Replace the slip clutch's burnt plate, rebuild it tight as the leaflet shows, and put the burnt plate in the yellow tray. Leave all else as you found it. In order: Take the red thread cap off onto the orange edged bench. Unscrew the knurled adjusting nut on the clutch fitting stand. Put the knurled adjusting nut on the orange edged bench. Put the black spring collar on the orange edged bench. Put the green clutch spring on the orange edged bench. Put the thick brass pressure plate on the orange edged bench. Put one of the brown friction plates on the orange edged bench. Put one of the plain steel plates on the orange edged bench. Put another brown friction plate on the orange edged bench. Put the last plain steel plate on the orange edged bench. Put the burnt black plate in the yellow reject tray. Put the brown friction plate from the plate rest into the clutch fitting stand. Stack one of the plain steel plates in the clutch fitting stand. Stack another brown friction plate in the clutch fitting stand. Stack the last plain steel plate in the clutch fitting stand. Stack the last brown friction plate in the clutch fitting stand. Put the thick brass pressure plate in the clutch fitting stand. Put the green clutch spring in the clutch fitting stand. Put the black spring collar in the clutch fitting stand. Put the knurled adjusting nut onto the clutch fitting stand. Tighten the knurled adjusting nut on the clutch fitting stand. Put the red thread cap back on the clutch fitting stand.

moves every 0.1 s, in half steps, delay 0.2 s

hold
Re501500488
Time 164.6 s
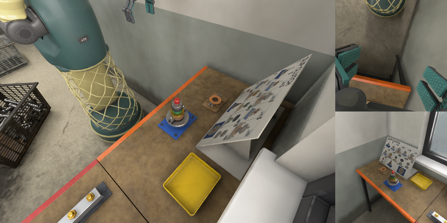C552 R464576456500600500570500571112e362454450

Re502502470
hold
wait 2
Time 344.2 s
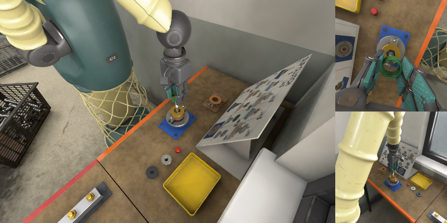C552 R502602347500600500427500568036e414463350

R471502448
R464506438
R462514434498500500500
R462522432
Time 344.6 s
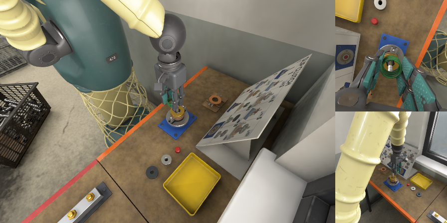C552 R496602338500600501427500568036e407463343

R464530432
R464534432
R464532432
R462530432
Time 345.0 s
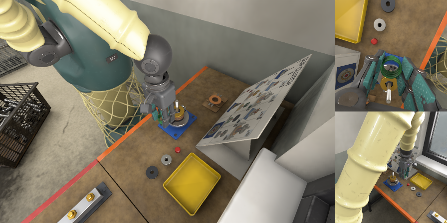C552 R489607324500600500427500568036e404465337

R460532432
R458534433
R458536433
R458536431
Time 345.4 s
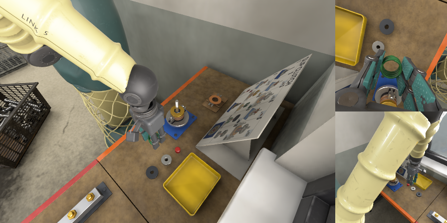C552 R481614309500600500427500568036e399470327

R460536430
R462536430
R464538436
R467538446
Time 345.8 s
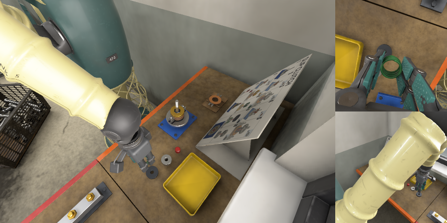C552 R470623292500600500427500568036e393477315

R478540465
R491542485
R498540496
R500538498
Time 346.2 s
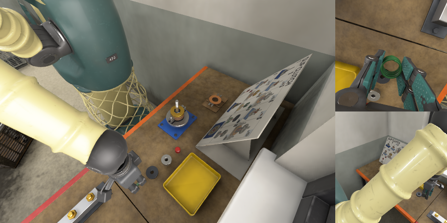C552 R464631282500600500427500568036e392481310

R502528500
R500518502
R500506502
hold
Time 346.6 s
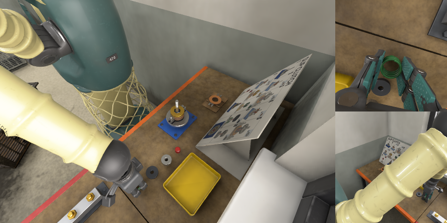C552 R464640281500600500427500568036e397486307

hold
hold
hold
R502500500
hold
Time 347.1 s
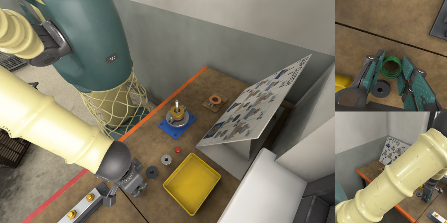C552 R464641281500600500427500568036e398486307

hold
R500500500
R500502500
hold
R500502500
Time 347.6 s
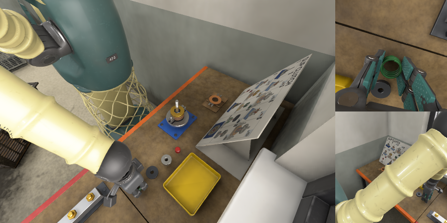C552 R464641281500600500427500568036e398486307

R500502502
R500502502
R500502500
R500502500
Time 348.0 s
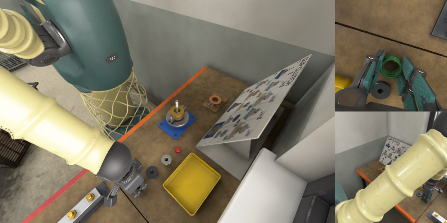C552 R464642281500600500427500568036e398486307

R500502500
R500502502
R500502502
R500502500
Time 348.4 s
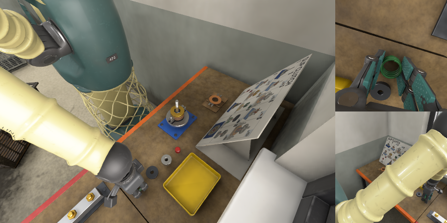C552 R464642281500600500427500568036e399487307

hold
R500500500
hold
hold
hold
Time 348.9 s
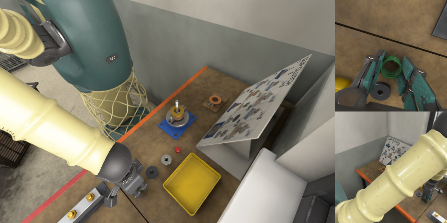C552 R464642281500600500427500568036e399487306

hold
hold
R500500500500500500514
hold
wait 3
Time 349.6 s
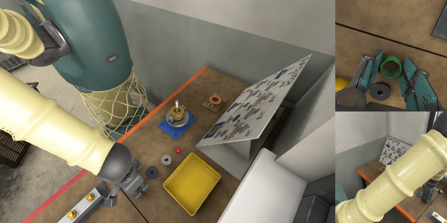C552 R464642281500600500427500568050e398487306

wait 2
R502496502
hold
R500496502
hold
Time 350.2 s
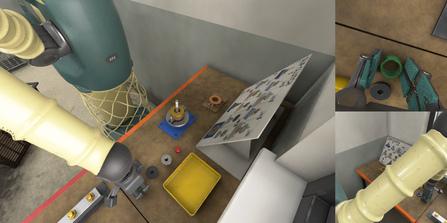C552 R464642281500600500427500568050e398487307

hold
hold
R502492500
R502480500
R502466500
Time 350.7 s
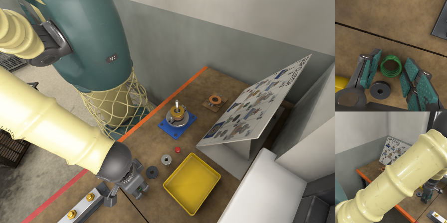C552 R464642281500600500427500568050e398486307

R502454500
R506450502
R510450509500500500503
R516454529
